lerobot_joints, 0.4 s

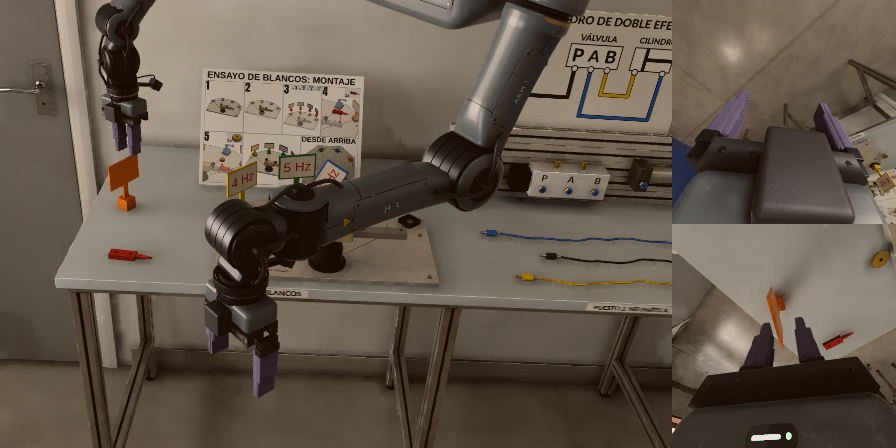R joints 16 77 -66 72 -39 2 64, 255 -628 166, 0 1 -100, -30 95 1, 32. L joints 15 -2 -8 79 3 -95 6, 519 183 242, 0 0 -100, 0 -100 0, 94. Torso joints 787. Base. Camera 949 779 925, -60 -61 -53, -74 67 7
{"right_j1.pos": 15.7, "right_j2.pos": 76.6, "right_j3.pos": -65.5, "right_j4.pos": 72.0, "right_j5.pos": -39.4, "right_j6.pos": 1.6, "right_j7.pos": 64.4, "right_grip.pos": 34, "left_j1.pos": 15.3, "left_j2.pos": -1.9, "left_j3.pos": -7.9, "left_j4.pos": 79.5, "left_j5.pos": 2.6, "left_j6.pos": -94.9, "left_j7.pos": 5.6, "left_grip.pos": 100, "t1.pos": 786.6, "forward.pos": 0.0, "left.pos": 0.0, "turn_left.pos": 0.0}

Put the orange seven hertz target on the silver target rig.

{"right_j1.pos": 18.0, "right_j2.pos": 74.2, "right_j3.pos": -65.3, "right_j4.pos": 66.7, "right_j5.pos": -41.6, "right_j6.pos": 2.3, "right_j7.pos": 61.1, "right_grip.pos": 34, "left_j1.pos": 15.3, "left_j2.pos": -1.9, "left_j3.pos": -7.8, "left_j4.pos": 79.5, "left_j5.pos": 2.5, "left_j6.pos": -94.9, "left_j7.pos": 5.5, "left_grip.pos": 100, "t1.pos": 786.7, "forward.pos": -0.2, "left.pos": 0.0, "turn_left.pos": 0.0}
